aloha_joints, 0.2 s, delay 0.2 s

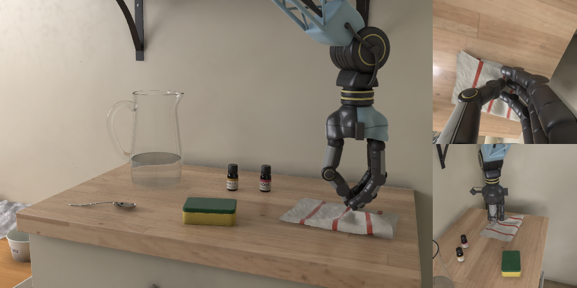R joints 62 59 -29 77 30 50 27, 212 -797 36, -2 -3 -100, -56 -83 4, 0, tips 0 -9 175, 30 0 176, 0 13 180, -30 -2 176. Torso joints 485. Camera -496 -174 327, 89 -41 -21, -42 -91 1
[1.079, 1.029, -0.502, 1.348, 0.532, 0.870, 0.464, 0.00, 0.000, -0.009, 0.175, 0.030, 0.000, 0.176, 0.000, 0.013, 0.180, -0.030, -0.002, 0.176, 0.485]

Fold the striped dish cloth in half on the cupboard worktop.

[1.079, 1.032, -0.502, 1.342, 0.532, 0.872, 0.467, 0.00, 0.000, 0.001, 0.171, 0.030, 0.000, 0.176, 0.000, 0.001, 0.176, -0.030, -0.002, 0.176, 0.485]
